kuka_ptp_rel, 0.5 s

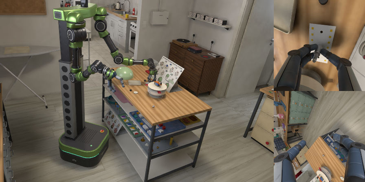R joints 27 -10 141 26 -55 154, 505 -361 325, 62 -12 -78, -78 -1 -62, 72, tips 0 -45 145, 12 44 147, -12 44 147. L joints 22 23 68 -12 -62 -156, 597 449 49, -10 -10 -99, 72 68 -14, 4, tips 0 11 144, 12 -12 146, -12 -9 145. Torso joints 717. Base. Camera 1010 -1755 1093, -22 86 -47, 95 29 9

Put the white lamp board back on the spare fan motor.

R: PTP_REL {A1 -0.03, A2 0.04, A3 -0.06, A4 -0.03, A5 0.00, A6 0.02}
R: GRIP(72.7)
L: PTP_REL {A1 -3.48, A2 3.31, A3 14.23, A4 -1.61, A5 -18.10, A6 1.25}
L: GRIP(0.0)
L: SET_thumb({thumb_x 0.0, thumb_y -7.3, thumb_z -4.6})
L: SET_index({index_x 0.0, index_y 8.1, index_z -4.1})
L: SET_middle({middle_x 0.0, middle_y 6.4, middle_z -2.3})
